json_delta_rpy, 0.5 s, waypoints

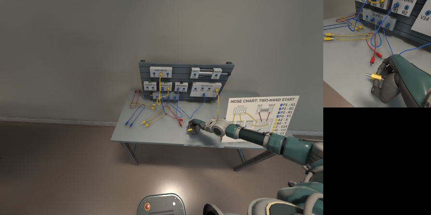R 487 -231 800, -7 45 -89, 100 8 -4, 3, tips 17 33 107, 19 58 108, 6 45 63, -10 42 56, -22 42 51. Base. Head -5 48. Camera 131 -12 1451, 67 -5 -74, -9 -100 0

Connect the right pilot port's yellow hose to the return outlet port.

{"arm": {"position": {"x": 25.5, "y": 8.4, "z": 53.9}, "rotation": {"roll": -0.2, "pitch": 2.6, "yaw": -31.7}, "grip": 0.00, "thumb": {"thumb_x": 1.1, "thumb_y": 8.5, "thumb_z": -4.5}, "index": {"index_x": 0.7, "index_y": -8.1, "index_z": -3.9}, "middle": {"middle_x": 0.0, "middle_y": -0.2, "middle_z": 0.5}, "ring": {"ring_x": -0.2, "ring_y": 0.0, "ring_z": -0.2}, "little": {"little_x": 0.6, "little_y": -0.7, "little_z": 0.1}}, "base": {"forward": -0.3, "left": -0.8, "turn_left": -0.1}, "head": {"pan": -0.1, "tilt": 0.0}}
